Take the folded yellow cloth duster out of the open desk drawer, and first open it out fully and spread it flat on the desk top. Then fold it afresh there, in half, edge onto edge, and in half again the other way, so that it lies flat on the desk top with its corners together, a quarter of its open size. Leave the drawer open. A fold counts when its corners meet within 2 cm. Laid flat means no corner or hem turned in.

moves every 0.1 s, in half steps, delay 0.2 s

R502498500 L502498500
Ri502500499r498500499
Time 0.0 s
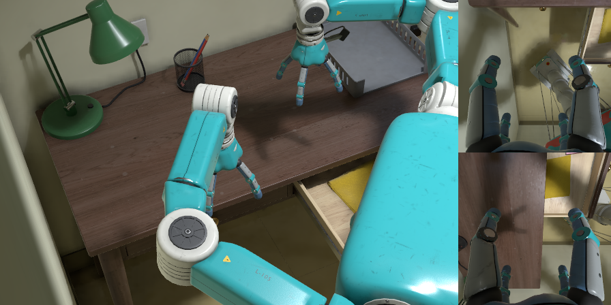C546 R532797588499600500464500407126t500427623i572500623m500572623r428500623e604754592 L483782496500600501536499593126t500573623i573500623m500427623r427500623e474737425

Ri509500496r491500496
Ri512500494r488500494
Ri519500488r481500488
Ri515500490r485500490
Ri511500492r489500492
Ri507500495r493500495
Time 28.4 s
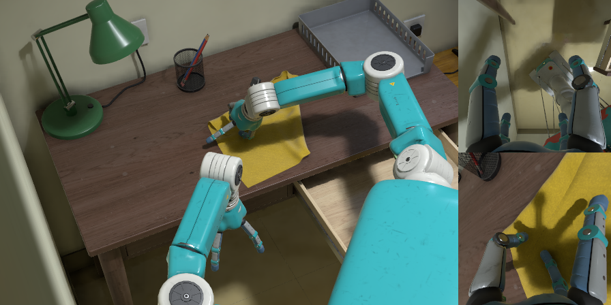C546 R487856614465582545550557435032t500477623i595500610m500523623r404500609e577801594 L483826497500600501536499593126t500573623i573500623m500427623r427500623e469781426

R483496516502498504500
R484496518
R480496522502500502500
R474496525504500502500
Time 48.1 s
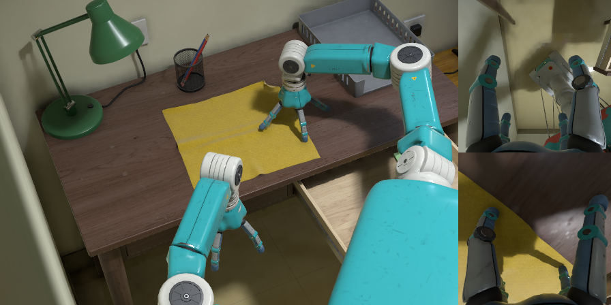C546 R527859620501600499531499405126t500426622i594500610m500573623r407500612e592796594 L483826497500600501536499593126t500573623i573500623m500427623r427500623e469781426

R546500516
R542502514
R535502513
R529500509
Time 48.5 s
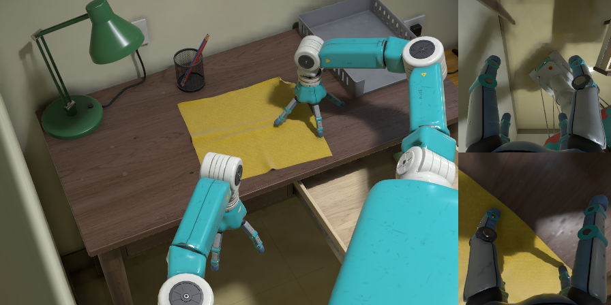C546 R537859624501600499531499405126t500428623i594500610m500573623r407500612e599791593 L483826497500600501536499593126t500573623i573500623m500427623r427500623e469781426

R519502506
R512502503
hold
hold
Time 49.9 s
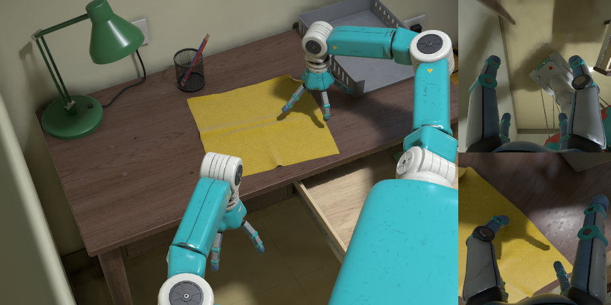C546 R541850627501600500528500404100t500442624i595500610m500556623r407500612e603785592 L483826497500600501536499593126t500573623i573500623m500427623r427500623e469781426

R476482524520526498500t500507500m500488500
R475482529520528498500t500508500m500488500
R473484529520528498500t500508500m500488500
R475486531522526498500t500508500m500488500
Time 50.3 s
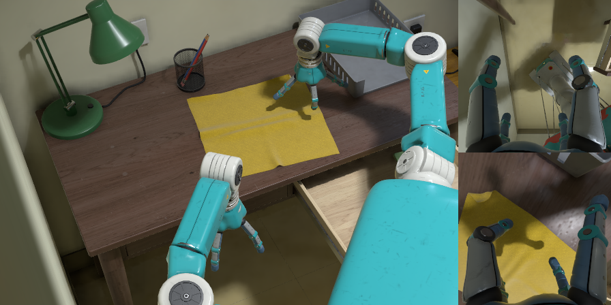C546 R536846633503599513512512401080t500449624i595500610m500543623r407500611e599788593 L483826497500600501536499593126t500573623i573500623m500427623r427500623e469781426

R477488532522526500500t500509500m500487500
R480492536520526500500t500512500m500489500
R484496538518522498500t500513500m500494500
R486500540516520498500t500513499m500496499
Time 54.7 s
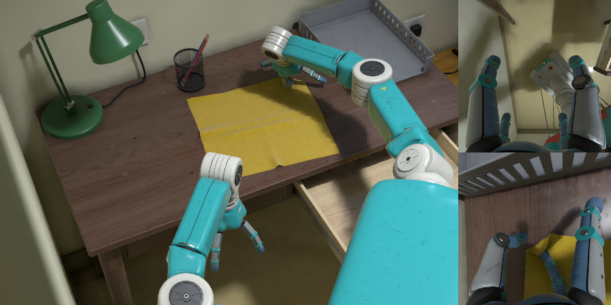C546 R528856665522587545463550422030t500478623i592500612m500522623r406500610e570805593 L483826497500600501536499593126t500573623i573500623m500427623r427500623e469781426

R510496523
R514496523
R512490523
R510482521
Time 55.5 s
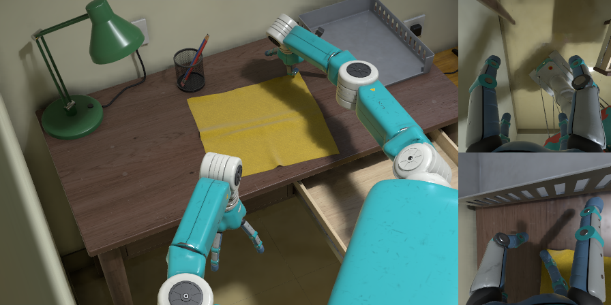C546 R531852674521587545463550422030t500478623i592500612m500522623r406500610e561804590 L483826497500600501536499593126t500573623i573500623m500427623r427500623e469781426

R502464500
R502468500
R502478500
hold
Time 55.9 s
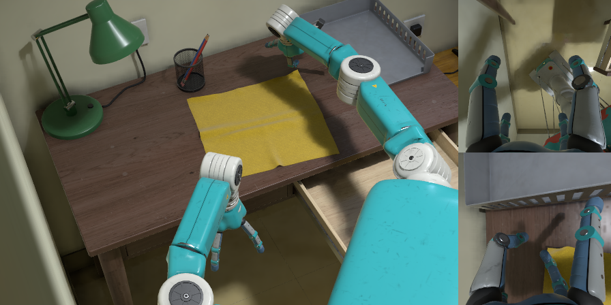C546 R531845674522587545463550422030t500478623i592500612m500522623r406500610e562800591 L483826497500600501536499593126t500573623i573500623m500427623r427500623e469781426

hold
hold
R501514494
R499532488
R499536488
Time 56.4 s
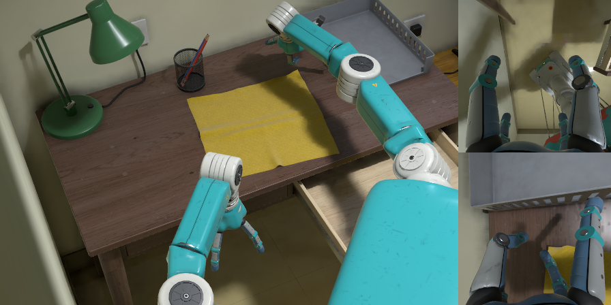C546 R531844674522587545463550422030t500478623i592500612m500522623r406500610e562799591 L483826497500600501536499593126t500573623i573500623m500427623r427500623e469781426

R499532488
R501526494
R502520502
R502516504
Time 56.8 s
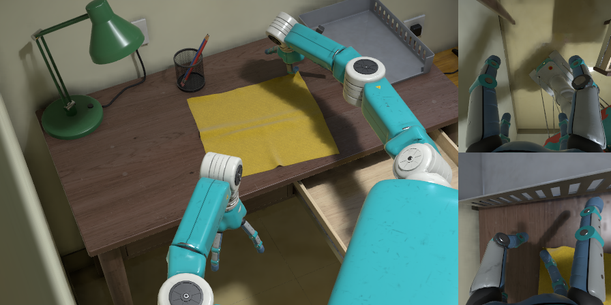C546 R531851672522586545463550422030t500478623i592500612m500522623r406500610e566803592 L483826497500600501536499593126t500573623i573500623m500427623r427500623e469781426

R502512504
R504510504
R502508502
R502504500
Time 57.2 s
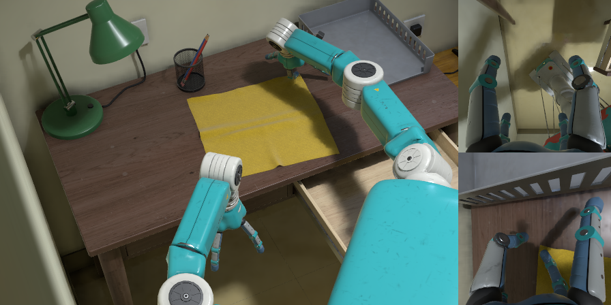C546 R531856673522587545463550422030t500478623i592500612m500522623r406500610e564805591 L483826497500600501536499593126t500573623i573500623m500427623r427500623e469781426

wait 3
Rm500503501
hold
hold
R501480494t500503499i504500496m500499500r498500498
R499458486t500506498i503500497m500494498r500500499
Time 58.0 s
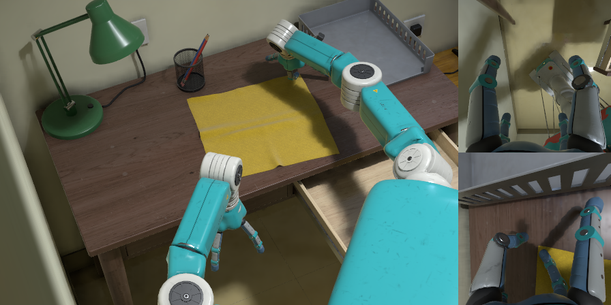C546 R531857673521587545463550422028t500478623i592500612m500520622r406500610e564806591 L483826497500600501536499593126t500573623i573500623m500427623r427500623e469781426

R489440469t500502499i505500496m500499500r498500498
R479438452500498500500t500504498i504500497m500495498r499500499
R472460441494490501500t500499501i504500496m500501501r497500497
R467484431486482501500t500503499i501500499m500496498r498500498
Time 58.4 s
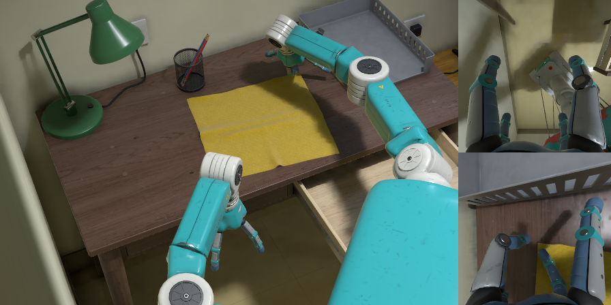C546 R530850669522587545463550422022t500482622i592500612m500517622r407500612e569802593 L483826497500600501536499593126t500573623i573500623m500427623r427500623e469781426

R458496420482480502500t500506498i497500502m500492497r501500500
R451496408482480502500t500498501i501500499m500503501r496500497
R448496405484480502500t500500501i501500499m500500501r496500496
R450496404484480502500t500496502i503500498m500506503r496500497
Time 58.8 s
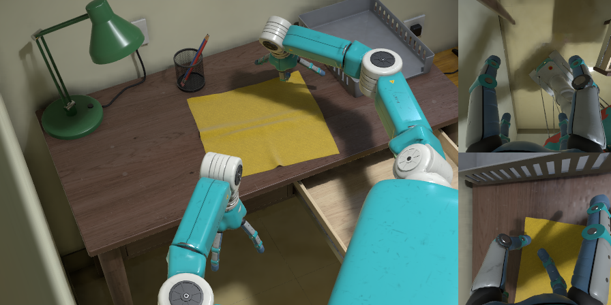C546 R522845654516590540472543414016t500485621i594500610m500514620r409500613e575799594 L483826497500600501536499593126t500573623i573500623m500427623r427500623e469781426

R450498404484480502500t500498501r497500497
R448498405484480502500r497500497
R448498405484480502500r497500497
R448496405484480502500
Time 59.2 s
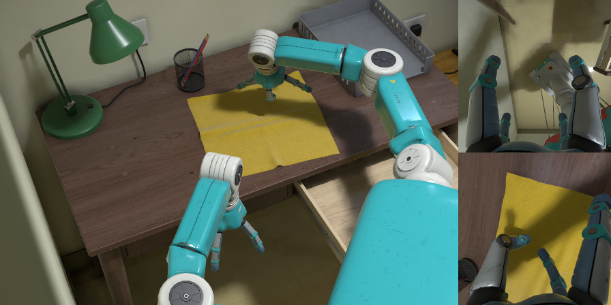C546 R511845633510594532485533407021t500482623i596500608m500517623r407500612e575799594 L483826497500600501536499593126t500573623i573500623m500427623r427500623e469781426

R448496403482480502500
R448498405484480502500
R448498405484480502500
R448496405484482502500
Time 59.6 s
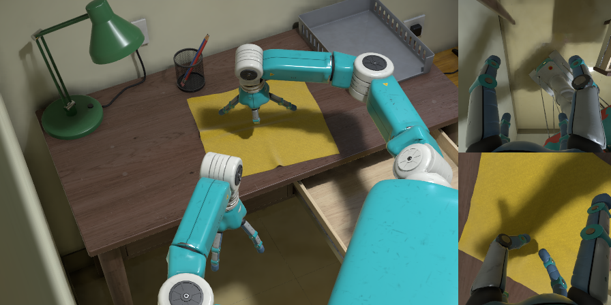C546 R499845611505598521500521402023t500482623i596500609m500518623r408500612e568801593 L483826497500600501536499593126t500573623i573500623m500427623r427500623e469781426

R448496405484482502500
R450498404484480502500
R453500414484480502500e456504480
R460504426484480502500e460498482
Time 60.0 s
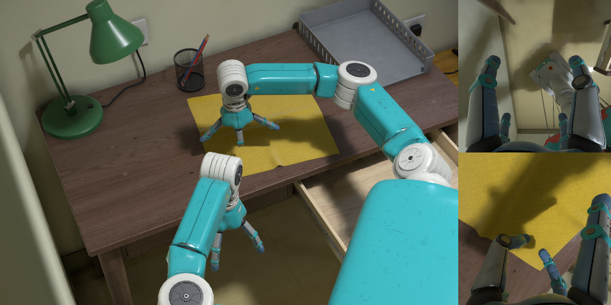C546 R487845590502599510514510401023t500482623i596500609m500518623r408500612e558804589 L483826497500600501536499593126t500573623i573500623m500427623r427500623e469781426

R473520448
R485540469
R495542488
R500532496
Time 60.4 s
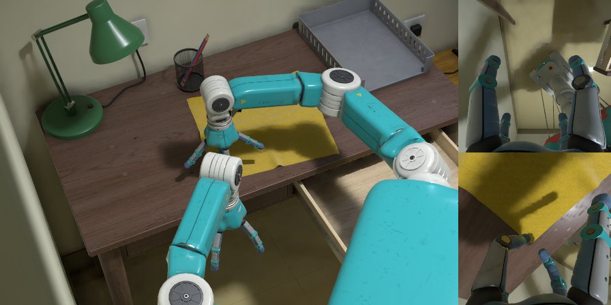C546 R479847573500600501527500404023t500482623i596500609m500518623r408500612e549805585 L483826497500600501536499593126t500573623i573500623m500427623r427500623e469781426

R502518500
hold
hold
hold
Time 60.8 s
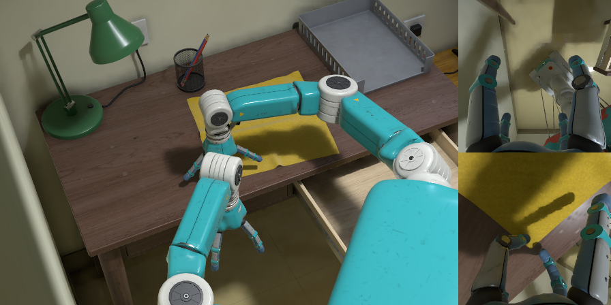C546 R478855572500600500527500404023t500482623i596500609m500518623r408500612e549809584 L483826497500600501536499593126t500573623i573500623m500427623r427500623e469781426

R499502512
R496508522
R494512525
R496514520
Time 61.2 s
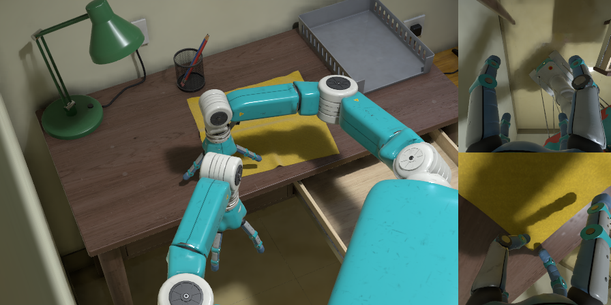C546 R477855573500600500527500404023t500482623i596500609m500518623r408500612e549809584 L483826497500600501536499593126t500573623i573500623m500427623r427500623e469781426

R499512510
R500508502
R500504500
R502504498500498500500
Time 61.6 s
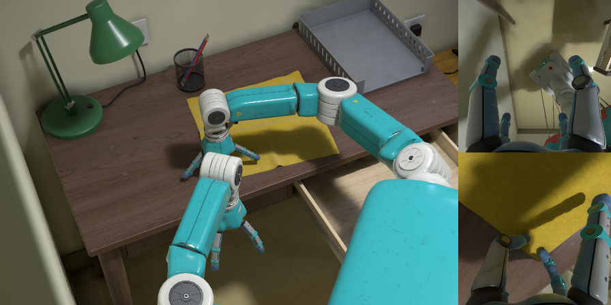C546 R476859577500600500527500404023t500482623i596500609m500518623r408500612e548810584 L483826497500600501536499593126t500573623i573500623m500427623r427500623e469781426

R507504489498496500500
R512504481498492500500
R516504476498492498500m500502501
R516504474498492498500
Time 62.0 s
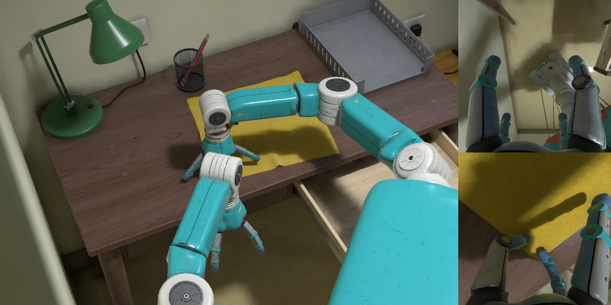C546 R477859576499600500529500404022t500482623i596500609m500517622r408500612e549810584 L483826497500600501536499593126t500573623i573500623m500427623r427500623e469781426

R516504474498490498500t500499501
R516504474498490498500
R516504474498492498500m500503502
R514504477496492498500
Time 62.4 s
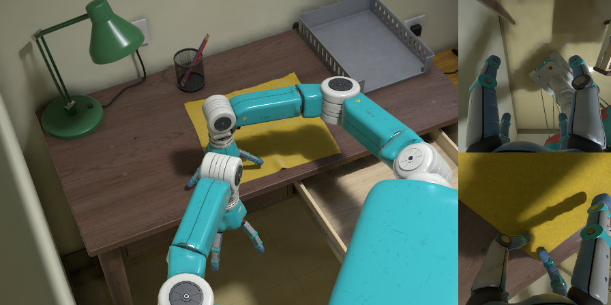C546 R479859571500600499535499406023t500481623i596500609m500518623r408500612e550811585 L483826497500600501536499593126t500573623i573500623m500427623r427500623e469781426

R510504483
hold
hold
hold
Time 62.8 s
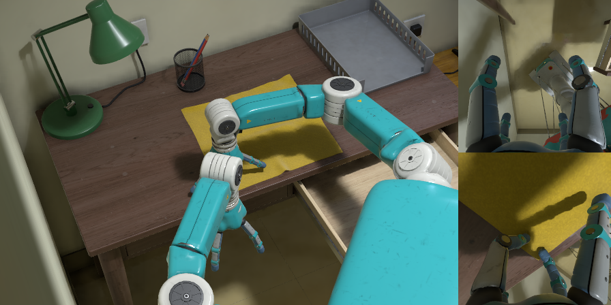C546 R481859567500600498539498408024t500481623i596500609m500518624r408500612e551811586 L483826497500600501536499593126t500573623i573500623m500427623r427500623e469781426

R504484498m500502500
R502462500
R495442515500498500500
R491436533504498502500m500499499
R485454548513494507500t500501499
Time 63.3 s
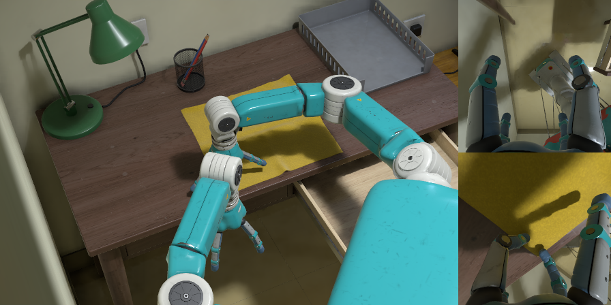C546 R481855567501600498539498408026t500481624i596500609m500520624r408500612e551810586 L483826497500600501536499593126t500573623i573500623m500427623r427500623e469781426

R480478560523490514500
R475490575528490517500
R471492587530488517500
R469492594530488517500
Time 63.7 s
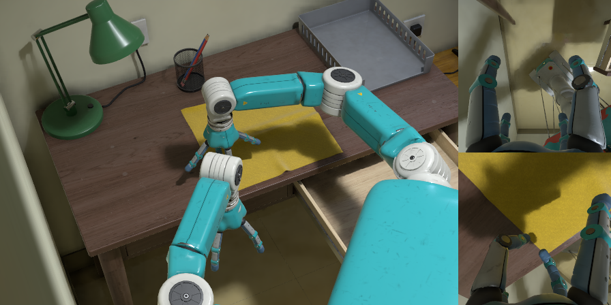C546 R478846577495600507543508410024t500481623i596500609m500519623r408500612e551804586 L483826497500600501536499593126t500573623i573500623m500427623r427500623e469781426

R469490596530488517500
R469490596528488517500
R469490594528488517500
R471492591530488517500
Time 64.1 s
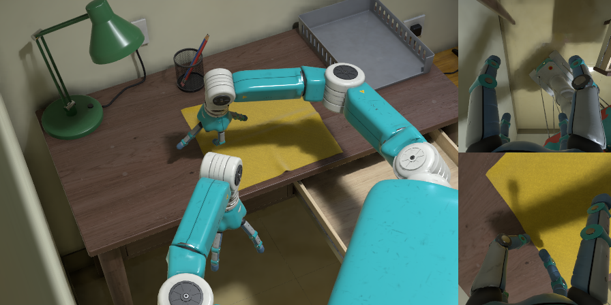C546 R470845598481594527548533419024t500482623i596500609m500519623r408500612e552802587 L483826497500600501536499593126t500573623i573500623m500427623r427500623e469781426

R472494585528488517500
R475502575521492512500
R478510562513496507500
R481518548
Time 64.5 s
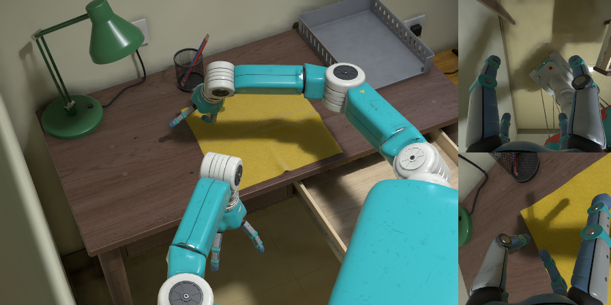C546 R463843619467584544550555433024t500482623i596500609m500519623r408500612e553803587 L483826497500600501536499593126t500573623i573500623m500427623r427500623e469781426

R486520538
R492512519
hold
R502496500
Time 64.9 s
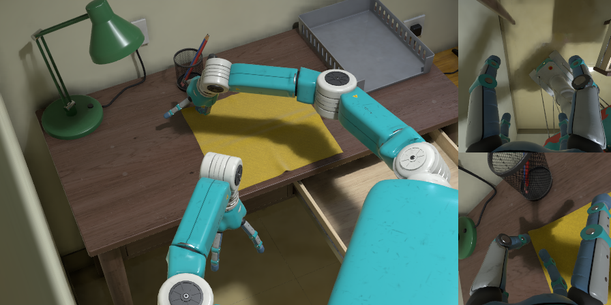C546 R458847630464580547549560437024t500482623i596500609m500519623r408500612e547805584 L483826497500600501536499593126t500573623i573500623m500427623r427500623e469781426

hold
R505496491
R516494454489504495500
R530492417481508490500
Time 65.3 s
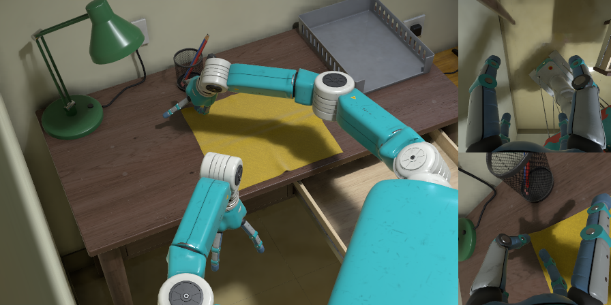C546 R458848631463580548549560437024t500482623i596500609m500519623r408500612e547806584 L483826497500600501536499593126t500573623i573500623m500427623r427500623e469781426

R536490398477510486500
R538492396474510484500
R536492396474510484500
R536492396474510484500
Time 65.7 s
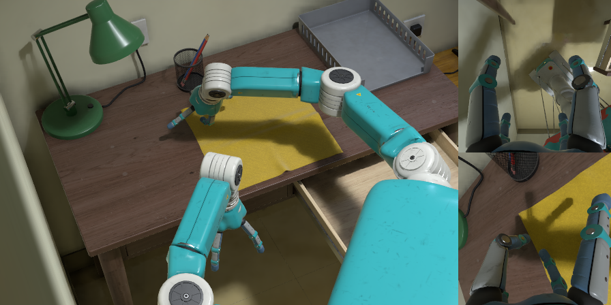C546 R463847616471587540549549428024t500482623i596500609m500519623r408500612e551804586 L483826497500600501536499593126t500573623i573500623m500427623r427500623e469781426

R536492394474512484500
R538492394474512484500
R538492396474510484500
R536492398474510484500
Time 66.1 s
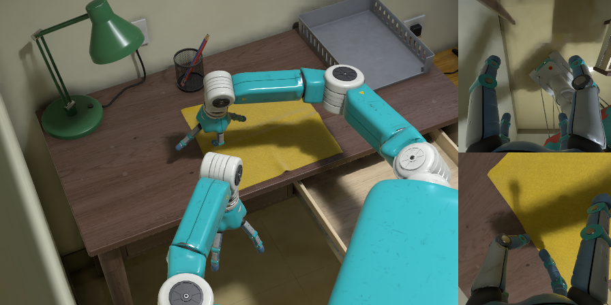C546 R471846593484596524548529417024t500482623i596500609m500519623r408500612e552804587 L483826497500600501536499593126t500573623i573500623m500427623r427500623e469781426

R533494404474510484500
R528500419477510486500
R520520442485506491500
R513538467
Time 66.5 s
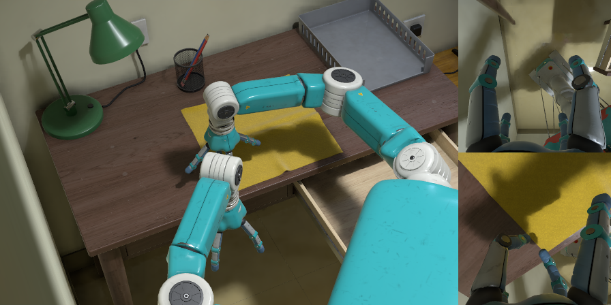C546 R479845571496600507543508410024t500482623i596500609m500519623r408500612e550805586 L483826497500600501536499593126t500573623i573500623m500427623r427500623e469781426

R506542483
R501532494
R502518500
hold
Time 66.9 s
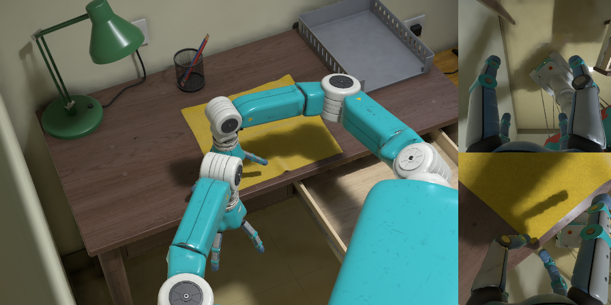C546 R482852562500600501541501409024t500482623i596500609m500519623r408500612e550809585 L483826497500600501536499593126t500573623i573500623m500427623r427500623e469781426

hold
hold
R500498500
R500502500
R502504502500498500500
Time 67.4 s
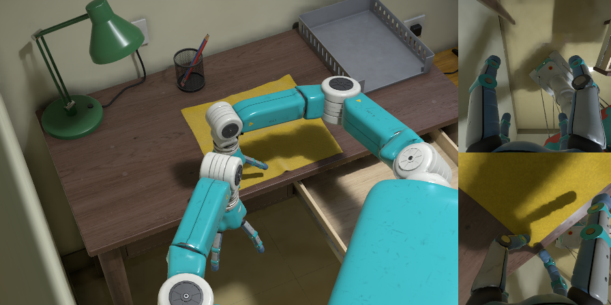C546 R482855562500600501541500409024t500482623i596500609m500519623r408500612e551811585 L483826497500600501536499593126t500573623i573500623m500427623r427500623e469781426

R502506502
R502506502
R502506500
R502506500
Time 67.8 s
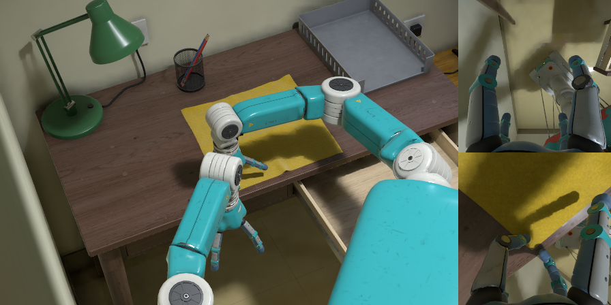C546 R482856562500600501542500409024t500482623i596500609m500519623r408500612e551811585 L483826497500600501536499593126t500573623i573500623m500427623r427500623e469781426

R502506500
R502504500
R502504500
R500506498
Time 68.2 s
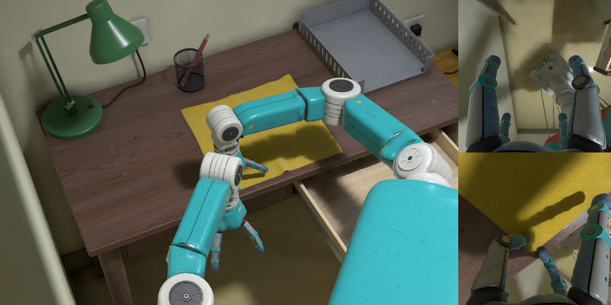C546 R483859563500600500542500409024t500482623i596500609m500519623r408500612e551812585 L483826497500600501536499593126t500573623i573500623m500427623r427500623e469781426

R502496500t500499501
R502496500
hold
hold
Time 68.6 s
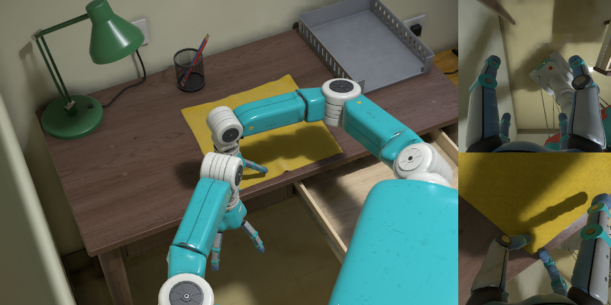C546 R483859563500600501542501409023t500482623i596500609m500519623r408500612e551812585 L483826497500600501536499593126t500573623i573500623m500427623r427500623e469781426

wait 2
R502500498498498500500t500504500m500496500
R500502500t500505500
R500502504t500505500m500496500
R500502504t500504500m500496500
R498500504t500504500m500496500
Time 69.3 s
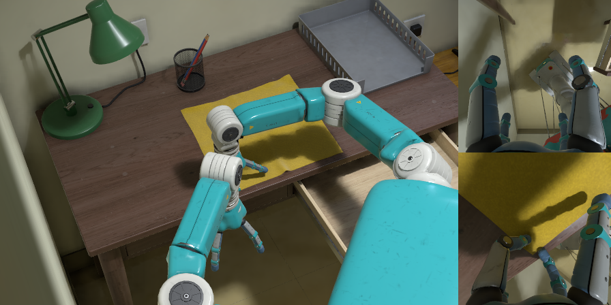C546 R482859563500600500542500409018t500485623i596500609m500517623r408500612e551812585 L483826497500600501536499593126t500573623i573500623m500427623r427500623e469781426

R498500504t500504500m500496500
R500500504t500504500m500495500
R500500504t500503501m500495500
R499500506t500503501m500495500
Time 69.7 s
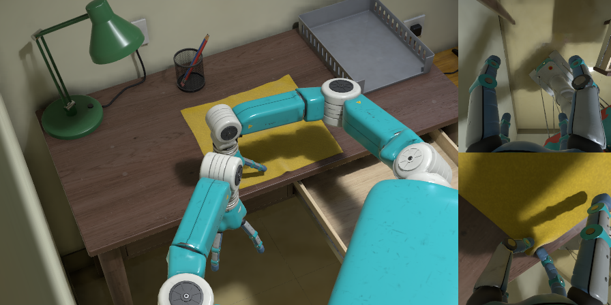C546 R482859564500600500542500409009t500491622i596500609m500513623r408500612e551812585 L483826497500600501536499593126t500573623i573500623m500427623r427500623e469781426

R499500506t500504501m500495500
R500502504t500504501m500494500
R500502504t500505500m500497499
Rt500503498m500494497
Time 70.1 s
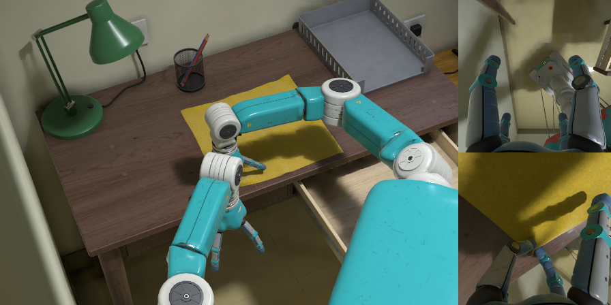C546 R481859565500600500542500409001t500495623i596500609m500509624r407500612e551812585 L483826497500600501536499593126t500573623i573500623m500427623r427500623e469781426

Rt500507496i499500501m500487494r498500498
Rt500510493i496500504m500481490r501500500
Rt500511494i494500505m500481490r503500503
Rt500512493i494500505r504500503
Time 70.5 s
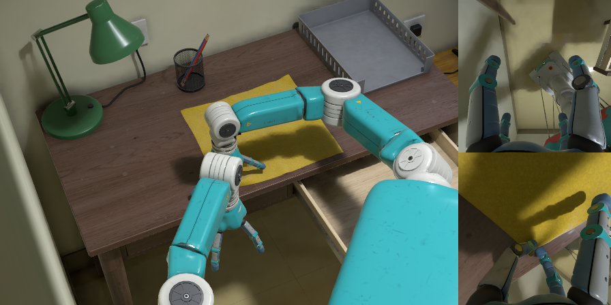C546 R481859565500600500542500409000t500496624i596500609m500510625r407500612e551812585 L483826497500600501536499593126t500573623i573500623m500427623r427500623e469781426

Ri495500504r503500502
Ri495500504r503500502
Ri495500504r504500503
R500502502r505500503
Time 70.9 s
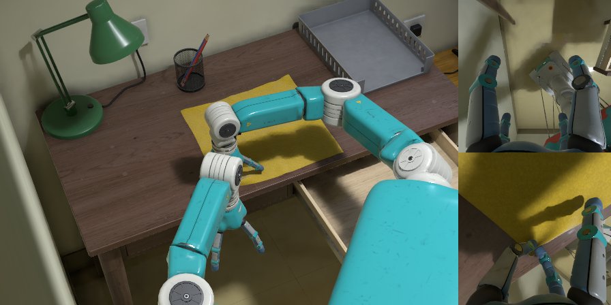C546 R481859565500600500542500409000t500496624i590500614m500509625r412500616e551812585 L483826496500600501536499593126t500573623i573500623m500427623r427500623e469781426

R499492506502500500500r503500502
R495480515504500502500
R492464523504500504500r501500501
R491454529506500503500
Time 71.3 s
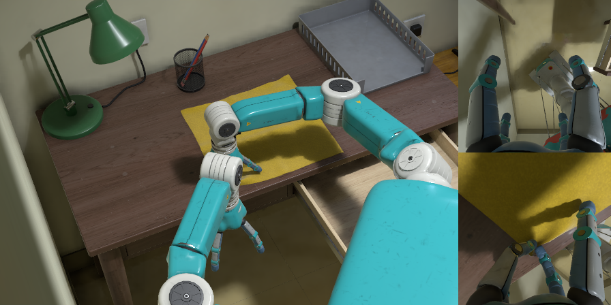C546 R481858566500600500542500409000t500496624i586500617m500509625r417500619e551812585 L483826497500600501536499593126t500573623i573500623m500427623r427500623e469781426

R486450538506498503500r501500500
R481452546509498505500r498500499
R479458554517496508500
R480466556523496512500
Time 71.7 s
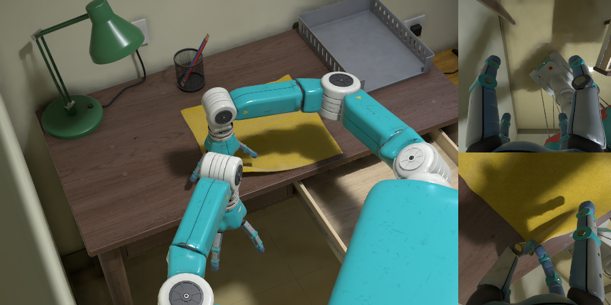C546 R478850573498600504543505410000t500496624i585500617m500509625r418500619e550807585 L483826497500600501536499593126t500573623i573500623m500427623r427500623e469781426

R478472561523496514500
R476474563521496514500
R476478563521496512500
R474482563521496512500
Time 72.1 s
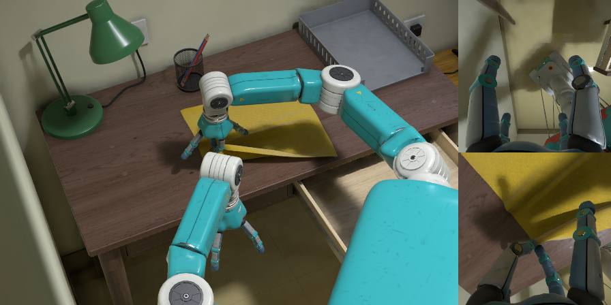C546 R473842586489598519544521413000t500496624i585500617m500509625r416500619e549802586 L483826497500600501536499593126t500573623i573500623m500427623r427500623e469781426

R474490563521496512500
R474500565521496512500
R474510565519496510500
R476518563519496510500
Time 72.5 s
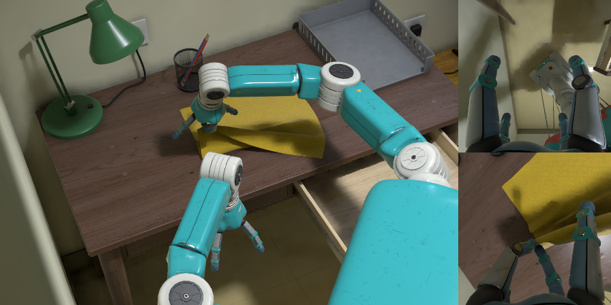C546 R467839600480592533544538419000t500496624i585500617m500509625r416500618e549800585 L483826497500600501536499593126t500573623i573500623m500427623r427500623e469781426

R476520561519496510500
R478520562519496510500
R478522561519496510500
R478526557517496510500
